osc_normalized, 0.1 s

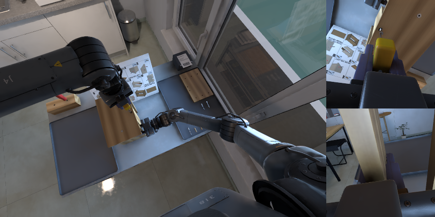R 389 90 191, 2 100 -1, 100 -2 0, 20. L 461 40 434, 0 0 -100, -24 97 0, 26. Base. Camera 209 -21 963, 30 -13 -94, -40 -92 0

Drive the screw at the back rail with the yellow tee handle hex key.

[0.000, 0.000, 0.000, 0.000, 0.000, 0.000, 0.99, -0.003, 0.005, 0.000, 0.000, 0.000, 0.327, 1.00, 0.000, 0.000, 0.000]
